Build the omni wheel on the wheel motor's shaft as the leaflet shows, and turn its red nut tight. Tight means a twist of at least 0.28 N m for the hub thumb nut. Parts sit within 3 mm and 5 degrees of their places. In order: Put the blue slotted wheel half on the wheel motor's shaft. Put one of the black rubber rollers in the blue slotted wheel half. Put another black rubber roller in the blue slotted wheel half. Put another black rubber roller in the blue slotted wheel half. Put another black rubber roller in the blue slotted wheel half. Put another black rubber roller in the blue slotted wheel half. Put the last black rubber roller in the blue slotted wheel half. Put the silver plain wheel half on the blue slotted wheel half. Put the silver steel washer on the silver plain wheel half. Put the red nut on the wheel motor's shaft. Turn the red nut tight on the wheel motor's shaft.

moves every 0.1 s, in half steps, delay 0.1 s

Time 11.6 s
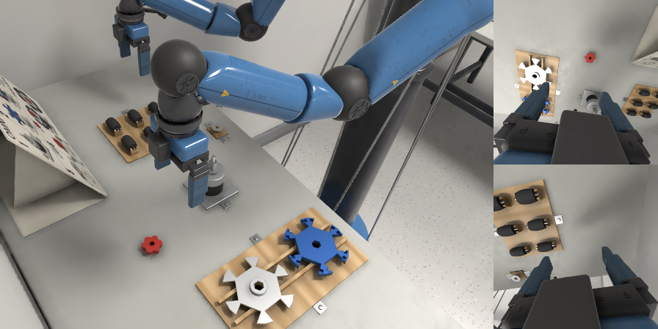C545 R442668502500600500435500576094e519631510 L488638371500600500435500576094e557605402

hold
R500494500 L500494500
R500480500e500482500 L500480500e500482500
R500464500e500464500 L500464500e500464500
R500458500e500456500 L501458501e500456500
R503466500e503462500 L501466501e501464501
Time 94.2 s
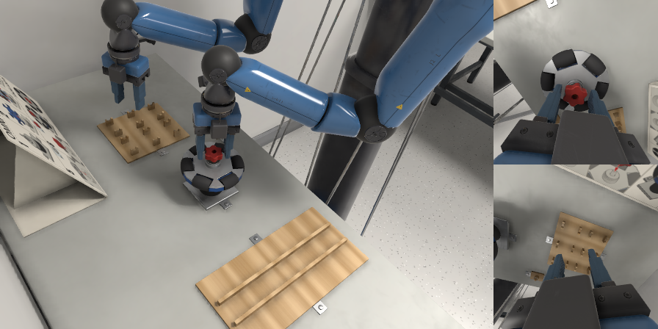C545 R448665456500600500406500534046e519627487 L502668420499600498404499471051e580625413

L500500500501390501500
L500500500500398503480
L500500500499434501500
L501500501500472500500
L501500501500492500500
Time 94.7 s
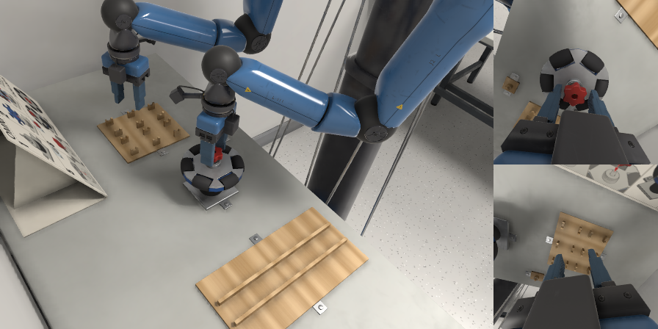C545 R448665456500600500406500534046e519627487 L502668420499600498463498407051e580625413

L500500500500498500500
hold
hold
hold
hold
L499500499500546500500
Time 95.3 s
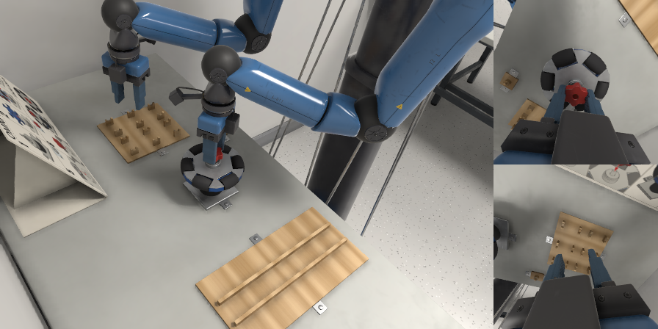C545 R448665456500600500406500534046e519627487 L502668420499600498467498406037e580625413

L500500500499592499500
L501500499500608497500
L501500499500608497500
L501500499499608499500
L501500499499608499500
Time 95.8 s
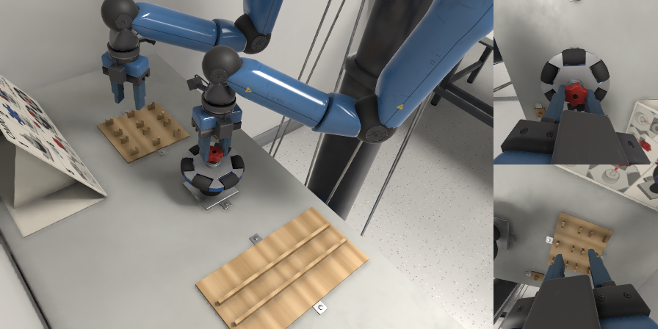C545 R448665456500600500406500534046e519627487 L502668420499600499407498463037e580626413

L500500497499608496500
L500500497499608496500
L499500499497608497504
L499500499499608499500
L500498500499608499500
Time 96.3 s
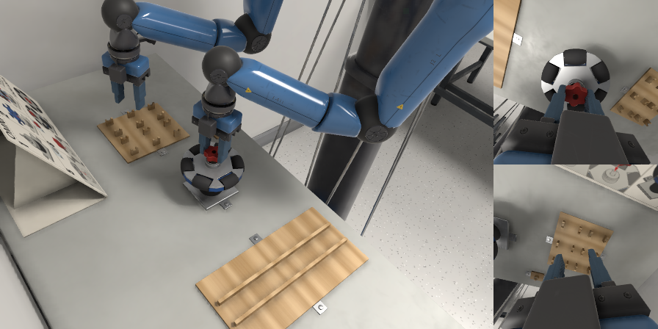C545 R448665456500600500406500534046e519627487 L502668420499600499426500568037e580626413

L500498500497608497500
L499498499499608496500
L499498499497608497500
L499500499499610499500
L499500499499610499500
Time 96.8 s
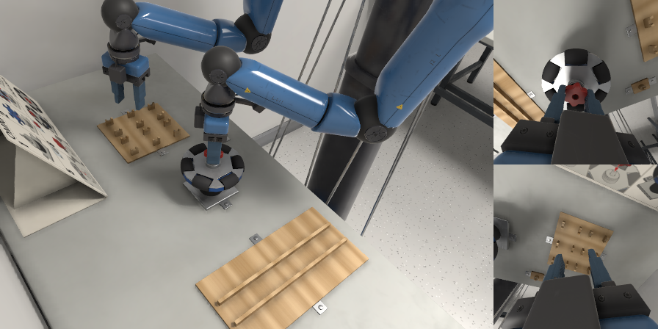C545 R448665456500600500406500534046e519627487 L502668420500600499510501600037e580625413

L499500499499608499500
L499500499499608499500
L499500499497608497500
L499500499497608497500
L499500499499608499500
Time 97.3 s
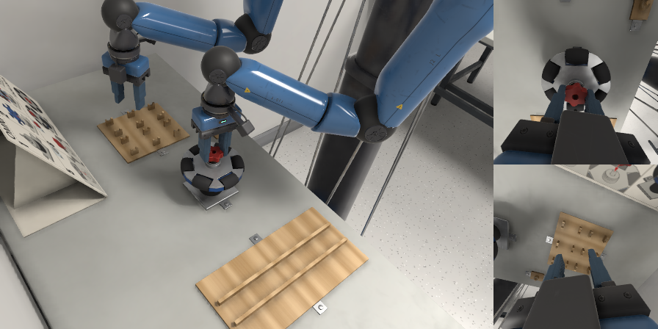C545 R448665456500600500406500534046e519627487 L502668420500600498590501543037e580625413

L499500499499608499500
L499500499499608499500
L499500499499608499500
L499500499500608497500
L499500499499608496500
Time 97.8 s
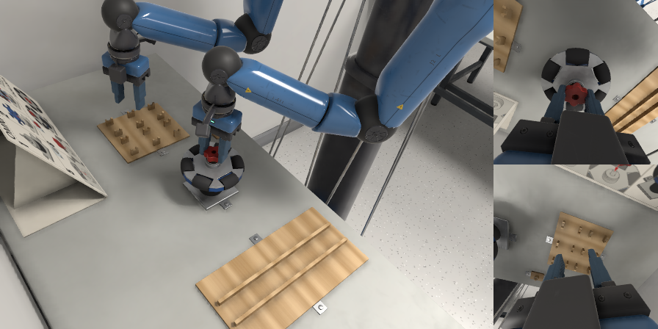C545 R448665456500600500406500534046e519627487 L502668420499600498584500445037e580626413

L499500499497608497500
L500500500499602499514
L500500500499574499500
L501500499499536499500
L501500499499474501500
